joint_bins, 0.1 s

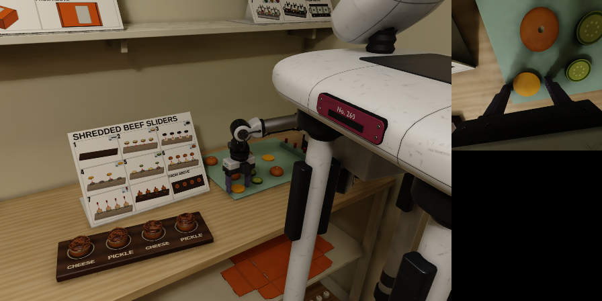R joints 48 95 -96 128 -90 82 -113, 607 100 21, 0 1 -100, 22 -98 -1, 71. Torso joints 649. Base. Camera -354 518 673, 84 -32 -43, -35 -94 2

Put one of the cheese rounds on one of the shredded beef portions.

128 128 128 128 128 128 128 116 128 128 128 128
